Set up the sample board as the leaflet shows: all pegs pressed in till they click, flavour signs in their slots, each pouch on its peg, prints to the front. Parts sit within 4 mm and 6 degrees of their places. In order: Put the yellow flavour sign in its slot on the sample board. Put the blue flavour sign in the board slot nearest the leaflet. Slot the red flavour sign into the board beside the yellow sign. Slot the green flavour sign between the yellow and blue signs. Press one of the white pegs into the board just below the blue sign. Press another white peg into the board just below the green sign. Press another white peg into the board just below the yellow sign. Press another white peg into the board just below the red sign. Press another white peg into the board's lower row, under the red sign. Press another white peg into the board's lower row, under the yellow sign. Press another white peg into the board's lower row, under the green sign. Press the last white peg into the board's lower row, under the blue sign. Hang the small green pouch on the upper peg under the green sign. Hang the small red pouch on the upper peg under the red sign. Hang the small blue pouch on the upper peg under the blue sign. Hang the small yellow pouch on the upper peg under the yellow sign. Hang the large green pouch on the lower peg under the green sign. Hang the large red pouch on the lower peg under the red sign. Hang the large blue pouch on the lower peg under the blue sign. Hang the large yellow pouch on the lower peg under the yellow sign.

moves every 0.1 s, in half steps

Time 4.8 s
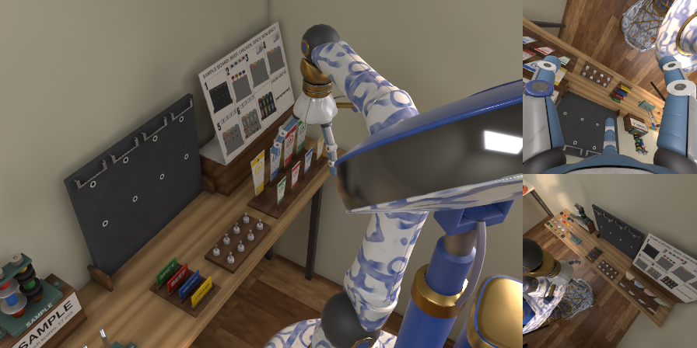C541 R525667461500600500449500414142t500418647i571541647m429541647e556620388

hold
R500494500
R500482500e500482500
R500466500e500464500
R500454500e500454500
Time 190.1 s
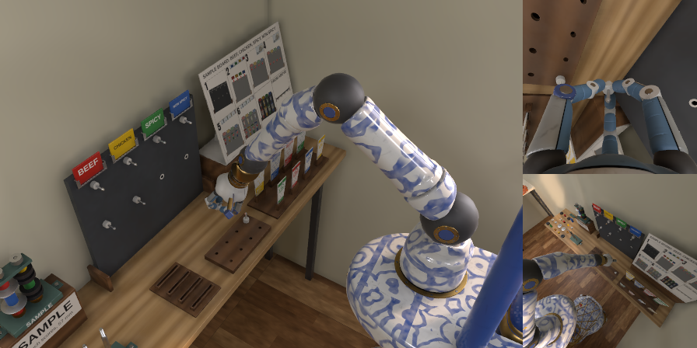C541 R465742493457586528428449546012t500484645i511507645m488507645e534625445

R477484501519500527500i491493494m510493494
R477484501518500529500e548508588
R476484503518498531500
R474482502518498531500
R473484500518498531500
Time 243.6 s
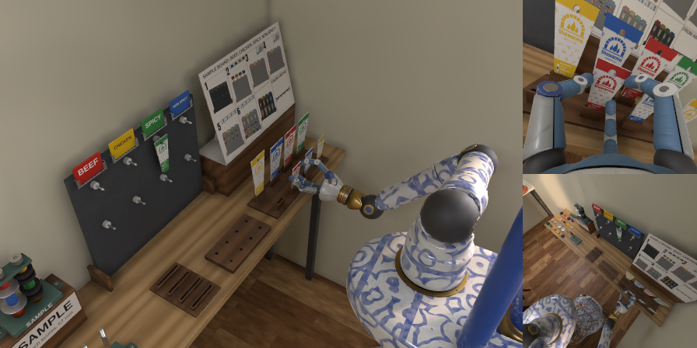C541 R526752538416494554553511584047t500465646i526517646m475516645e637701490

R500492500
R500488500
R502486501
R501482498
R501476498
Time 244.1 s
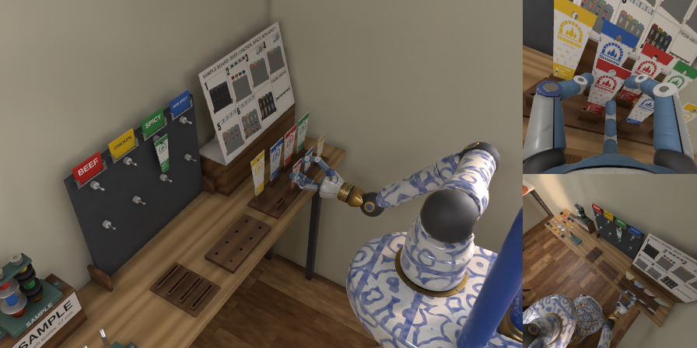C541 R526749538416494554553511584047t500465646i525517646m476516645e638699490

R501474498
R503472499
R503472499
R499470497
R490464491500500500500e509482497
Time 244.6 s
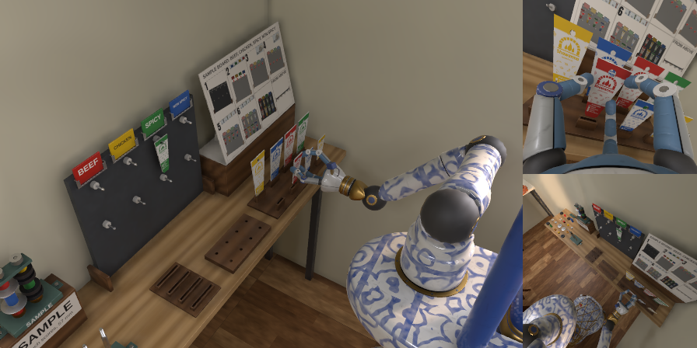C541 R526742538416494554553511584047t500465646i525517646m476516645e640693490

R481456479499500497500
R470454470497498495500
R460452460495498494500
R455454456495498494500
R452460451497498495500
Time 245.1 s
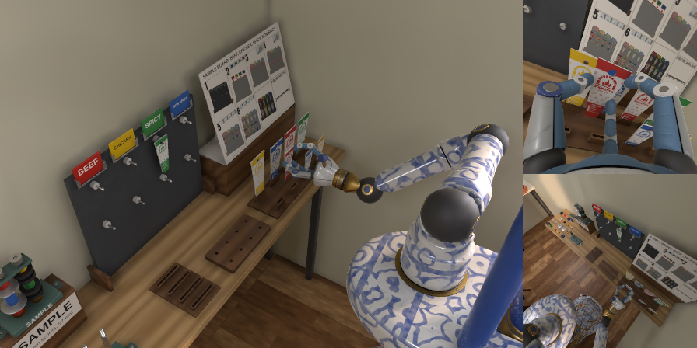C541 R518730530415499553553511584047t500465646i525517645m476516645e639685491

R447466450
R447472450499500497500
R445478447
R445480447
R445480447
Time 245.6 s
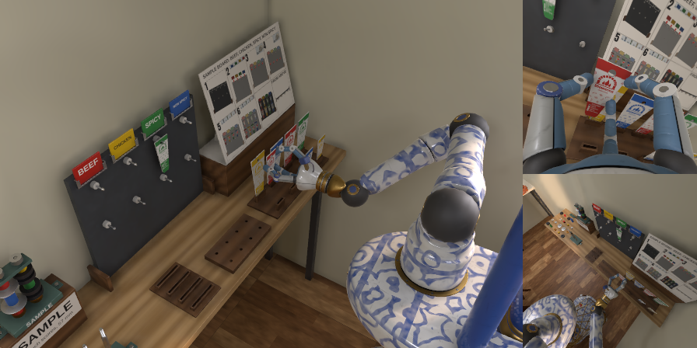C541 R504723516415501553553511584046t500465646i525517645m476516645e627682498

R445482447
R443480447
R443482447
R445482447
R445482447
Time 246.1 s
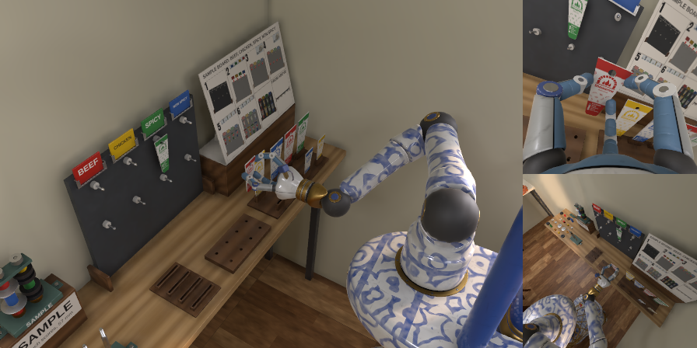C541 R490718502415501553553511584045t500465646i525517645m477515645e609685503

R443482448
R440484450
R440486452
R439488454
R437488455e419524491
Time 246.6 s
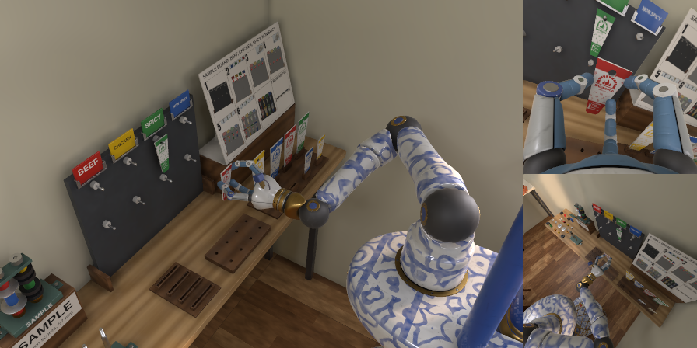C541 R474714488415501553553511584045t500465646i525517645m477515645e587689504

R437488455
R439490454
R439490454
R437490453
R437490453
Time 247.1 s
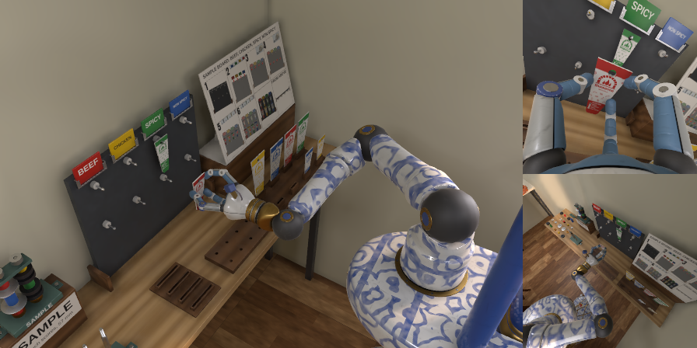C541 R457711476415501553553511584045t500465646i525517645m477515645e566693500

R439490456
R439490456
R437490453e434510464
R437492453
R437490453
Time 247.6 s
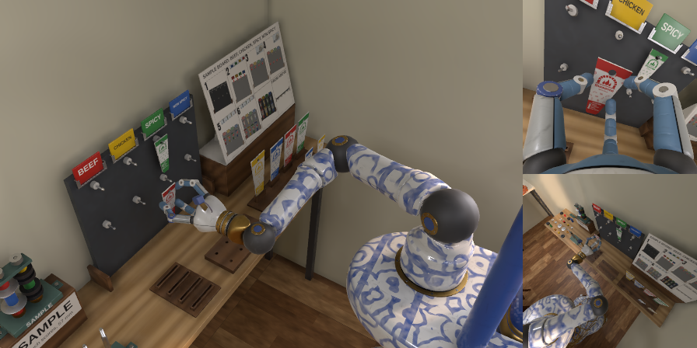C541 R441709464415501553553511584045t500465646i524517645m477515645e547695490

R439488454
R439490454
R437490455
R435492461
R434492469e454502452
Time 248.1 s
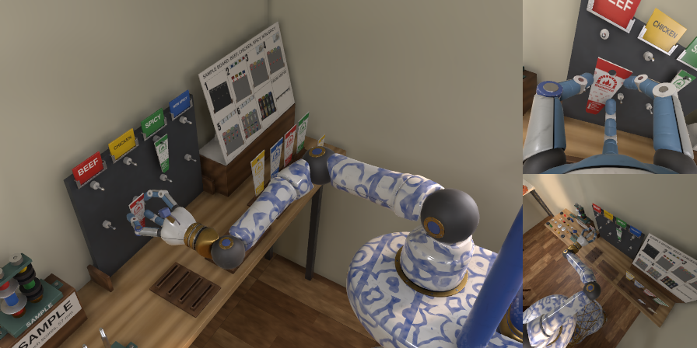C541 R424707452415501553553511584045t500465646i524517645m477515645e532694477

R440494490
R448496511
R462496522
R475498519
R488498511
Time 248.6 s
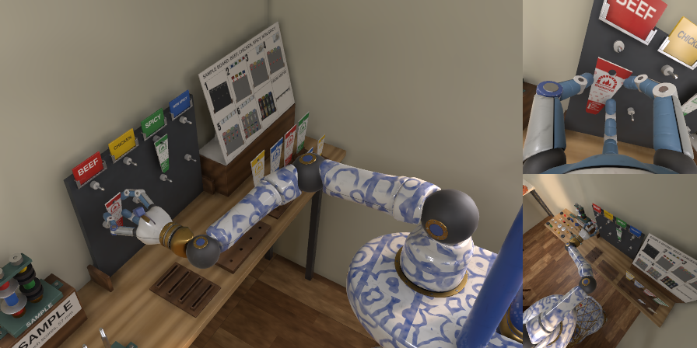C541 R412706453415501553553511584045t500465646i524517645m477515645e526693471

R496498505
hold
hold
hold
R500496500
R497490501499500497500
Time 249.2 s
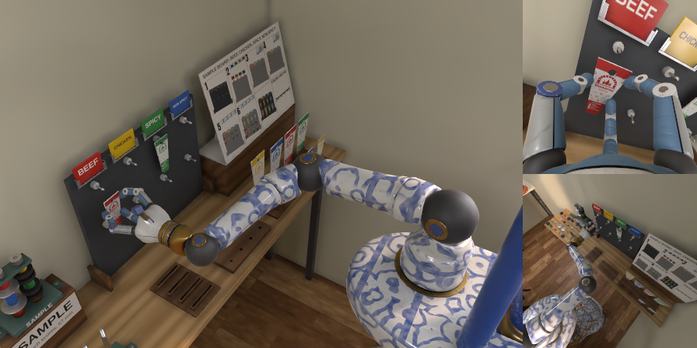C541 R411706454415501553553511584045t500465646i524517645m477515645e527693471

R497488501497502497500
R497488501497502497500
R497488501
R497488501499500497500
R497488501497502495500
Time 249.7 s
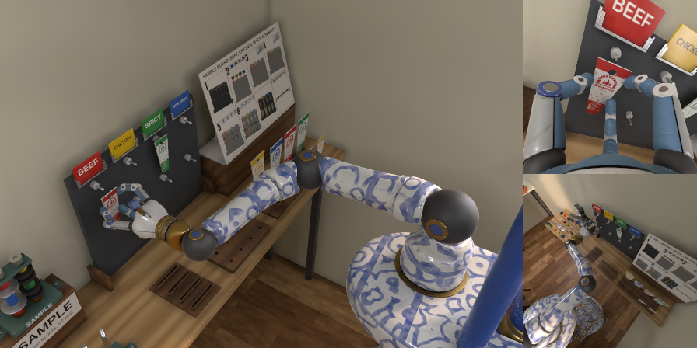C541 R410703454416504554554511584045t500465646i524517645m477515645e526691471

R497488501
R497488501497502497500
R497488503497502497500
R497490503
R494494505499500497500
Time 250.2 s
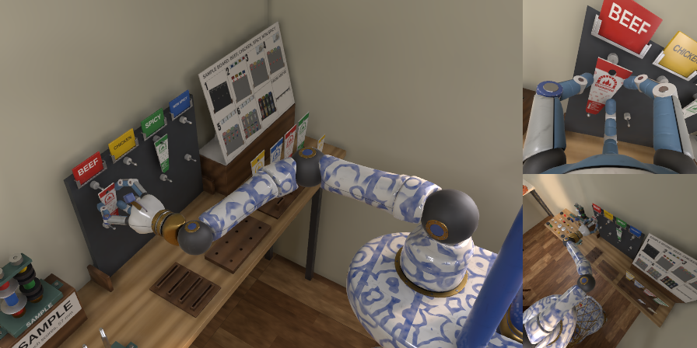C541 R409700455417508555555511582045t500465646i524517645m477515645e525688470

R492496506
R492498506
R492498506
R491498508
R492498506
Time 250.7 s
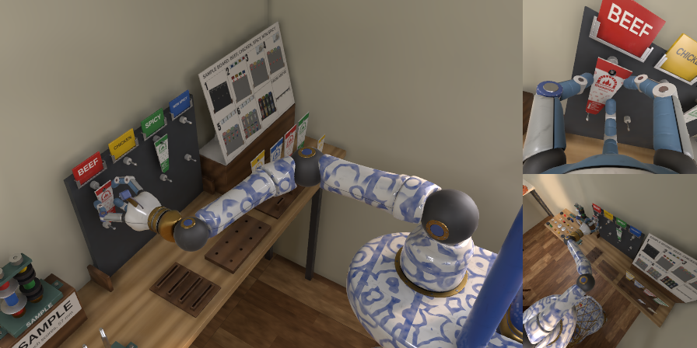C541 R407700456417509555556511582045t500465646i524517645m477515645e525688470

R492500506
R492500506
R492500506
R492502504
R492504504
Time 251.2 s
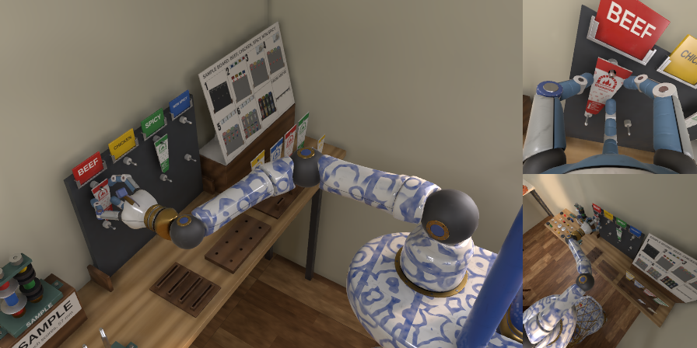C541 R405700458417509555556511582045t500465646i524517645m477515645e524687469

hold
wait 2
Rt500506499i498496499m500498500
Rt500500499i504500500m494502501
Rt500492500i512504501m487506502
Rt500490500i514505501m484507502
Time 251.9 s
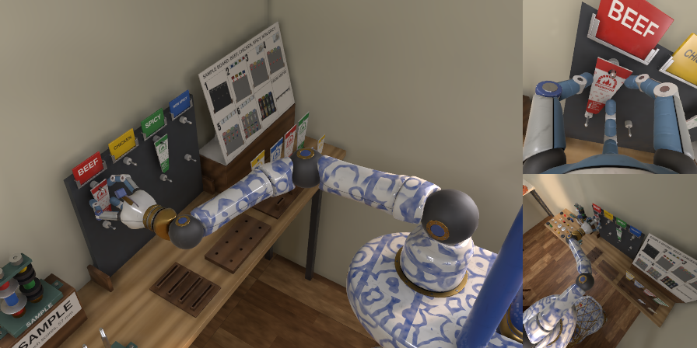C541 R404700458417509555555511583051t500463646i528518646m473517646e524688469

Rt500490500i513505501m486506501
Rt500495500i506503500m493503500
Rt500499500
hold
hold
R501500503
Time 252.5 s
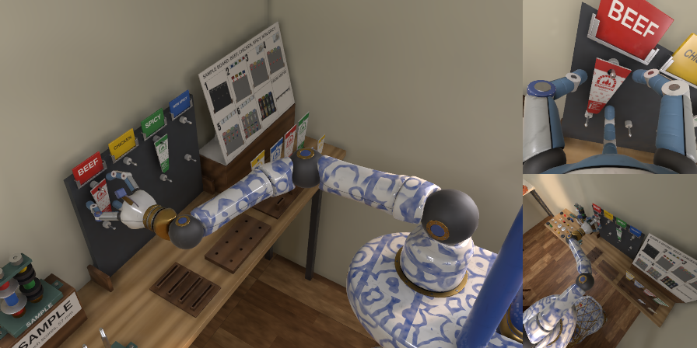C541 R404700458417509555555511583074t500455646i539523646m461522647e524688469

R504500499
R508500496e503508503
R514500490
R521498486
R529498482
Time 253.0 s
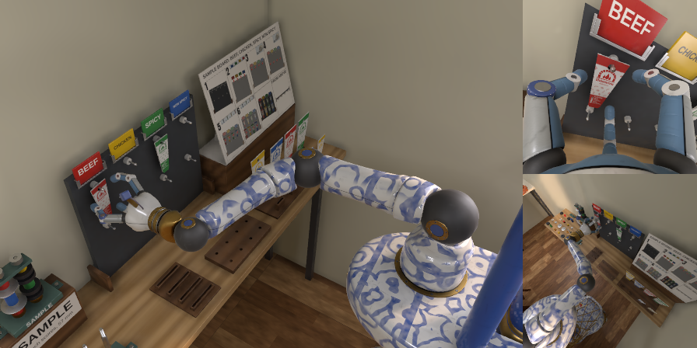C541 R408700456417509555555511583074t500455646i539523646m461522647e525689470

R531500480
R531500480
R527498481
R519498487
R510500495
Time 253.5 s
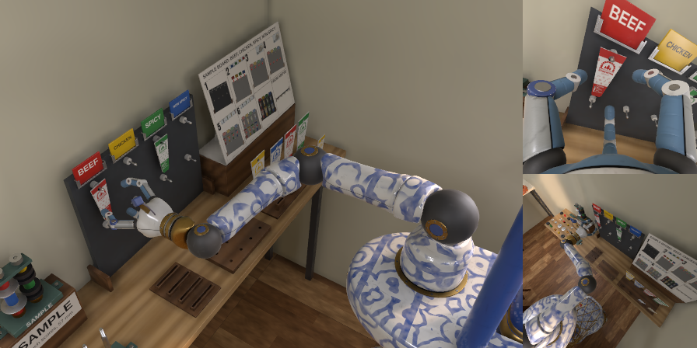C541 R415700451417509554555511583074t500455646i539523646m461522647e526688472

hold
hold
hold
R511500506
R526502512502500501500
R544502520503500503500e532510533
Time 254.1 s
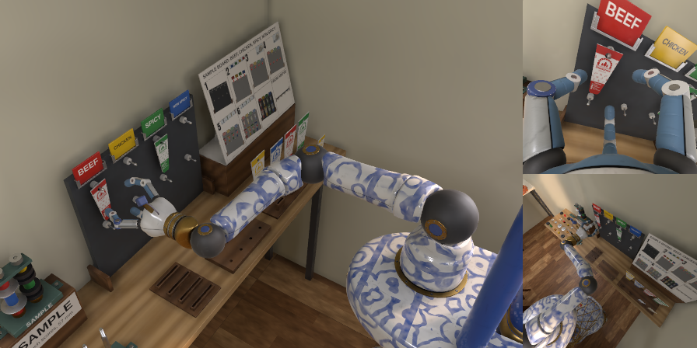C541 R417700453417509555555511583074t500455646i539523646m461522647e528688474

R557504526503500505500
R569504532503500505500
R577506537503500505500
R580504538503500505500
R582504538503500505500e569510549
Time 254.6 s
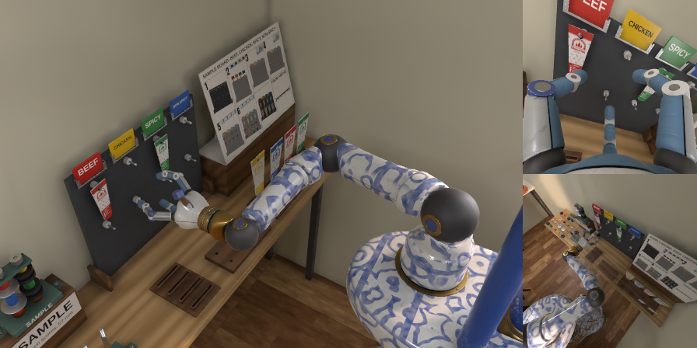C541 R436702461416504554554511583074t500455646i539523646m461522647e542690487

R584504539505500506500
R584506541505500506500t500501500i499499500m502500500
R582504540503500505500i500500501m501500500
R582504540503502505500
R579506544503502505500
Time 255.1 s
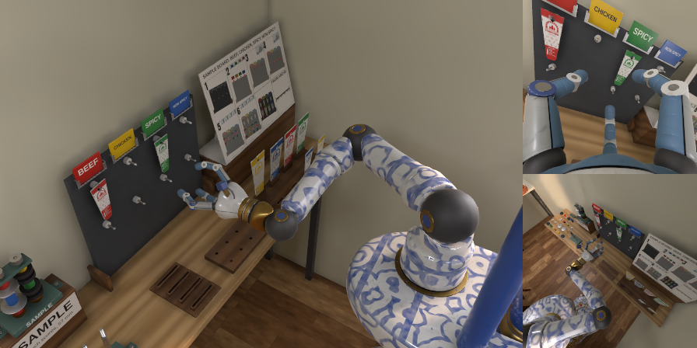C541 R457703471416498554553511584073t500456646i539523647m461522647e563691499

R575510547503500503500e590500526
R575514549
R576516551
R573516554
R571516556
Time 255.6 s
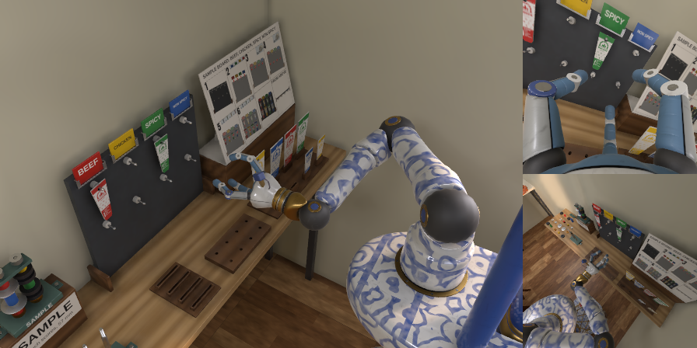C541 R477706485416496553553511584073t500456646i539523647m461522647e588688504

R569516555
R569516553
R569516555
R571516556
R571516556
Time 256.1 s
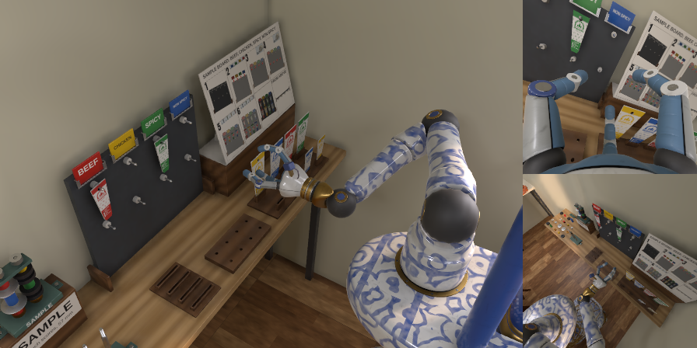C541 R496711499416496554553511584073t500456646i539523647m461522647e614682502

R571518554
R571518556
R569518555
R569518553
R569520553
